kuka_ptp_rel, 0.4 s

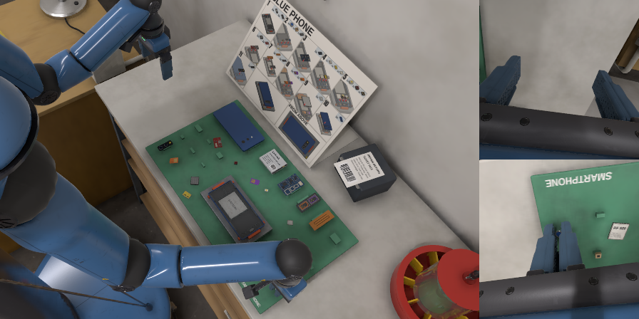R joints 37 7 92 0 -99 -37, 403 -457 29, 0 0 -100, -1 100 0, 9. L joints 0 16 99 0 -114 0, 520 215 131, 1 0 -100, 0 100 0, 94. Torso joints 780. Base. Camera 125 -563 1069, 35 36 -86, 78 -63 6

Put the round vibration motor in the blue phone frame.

R: PTP_REL {A1 -10.48, A2 -1.26, A3 4.15, A4 -0.06, A5 -2.89, A6 12.36}
R: GRIP(6.0)
L: PTP_REL {A1 -0.10, A2 0.04, A3 -0.06, A4 -0.05, A5 0.01, A6 0.08}
